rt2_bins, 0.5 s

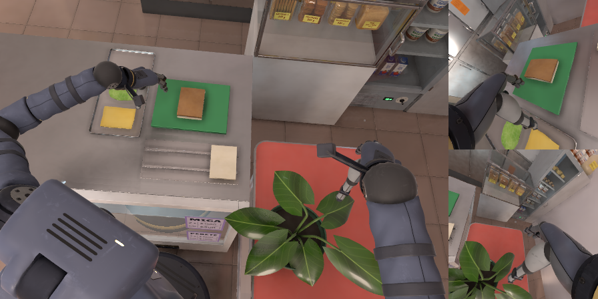R 497 -293 412, 0 0 -100, 100 0 0, 96, tips 15 -12 123, 21 106 124, 4 106 125, -13 107 122, -28 104 102. L 563 312 99, 1 0 -100, -97 25 -1, 91, tips 15 6 125, 24 -100 125, 7 -100 125, -10 -40 66, -21 -39 59. Base. Camera 110 -158 1072, 39 16 -91, 52 -85 7

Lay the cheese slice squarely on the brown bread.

0 128 128 128 128 128 128 0 128 128 128 128 128 128 128 128 128 128 128 128 128 128 128 96 159 122 129 128 200 15 128 128 128 128 128 128 128 128 128 128 128 128 128 128 128 128 128 128
